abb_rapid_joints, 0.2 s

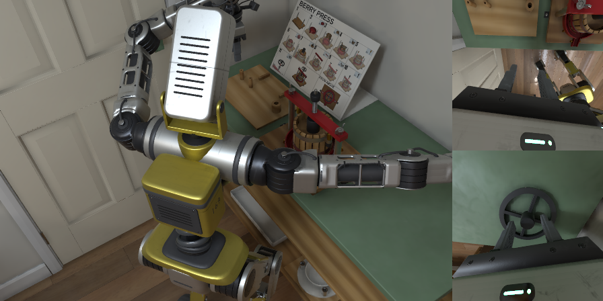R joints 87 71 -119 26 -62 76 -125, 334 -721 37, -1 -1 -100, 97 -22 -1, 52. L joints 114 21 -84 76 -70 109 -166, 460 84 332, 0 0 -100, -72 -69 0, 44. Torso joints 329. Base. Camera -671 -473 1198, 61 34 -72, 40 -91 -9
T_ROB_R: MoveAbsJ [87.1,71.3,-118.6,26.4,-62.4,75.9,-125.2], vmax, fine, tool0;
T_ROB_R: g_MoveTo 52.4;
T_ROB_L: MoveAbsJ [114.0,20.8,-83.9,76.3,-70.5,108.9,-166.2], vmax, fine, tool0;
T_ROB_L: g_MoveTo 43.7;
Set_torso [329.1];
Set_base [0.0,0.0,0.0];

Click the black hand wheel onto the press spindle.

T_ROB_R: MoveAbsJ [84.4,70.3,-117.8,24.6,-60.4,75.2,-126.1], vmax, fine, tool0;
